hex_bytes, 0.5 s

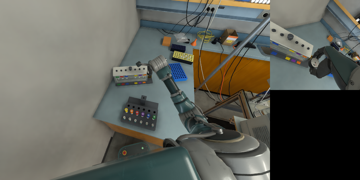R 108 548 494, -1 100 5, 6 -4 100, 35, tips 15 22 124, 24 72 125, 6 72 125, -10 42 56, -22 41 51. Base. Head -13 58. Camera 737, 0 85 53, 100 0 0

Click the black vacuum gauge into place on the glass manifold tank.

6E4CC5A3181180D65FCD18188867C07F47AF7E48017B07E47F480A803800800800800800800800800
